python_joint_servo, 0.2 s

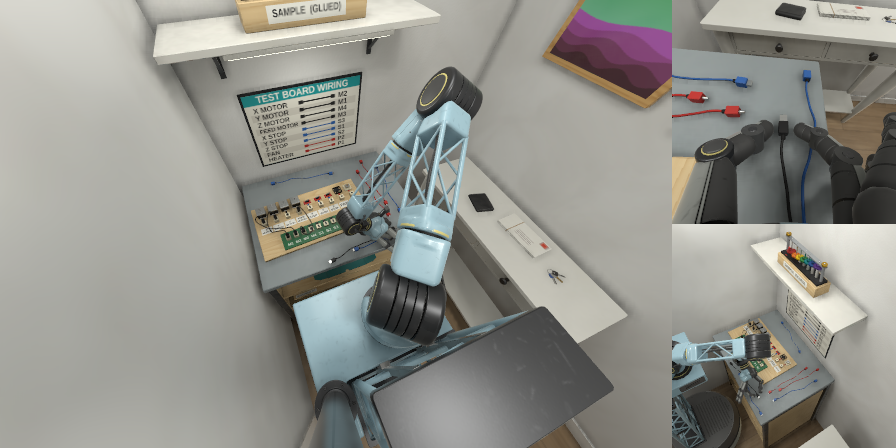R joints 42 64 34 141 67 -86 95, 410 -252 28, 0 -77 -64, -100 -2 2, 27, tips 0 -26 176, 30 125 157, 0 24 178, -30 125 157. Torso joints 614. Base. Camera 5 178 901, 50 -20 -84, -37 -93 0
arm.servo_j([0.729, 1.116, 0.590, 2.459, 1.177, -1.498, 1.662])
arm.gripper.move(0.027)
arm.move_thumb(0.000, -0.026, 0.176)
arm.move_index(0.030, 0.125, 0.157)
arm.move_middle(0.000, 0.024, 0.178)
arm.move_ring(-0.030, 0.125, 0.157)
torso.move(0.614)
base.move(0.000, 0.000, 0.000)

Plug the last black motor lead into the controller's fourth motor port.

arm.servo_j([0.683, 1.145, 0.568, 2.446, 1.194, -1.561, 1.709])
arm.gripper.move(0.026)
arm.move_thumb(0.000, -0.027, 0.176)
arm.move_index(0.030, 0.124, 0.157)
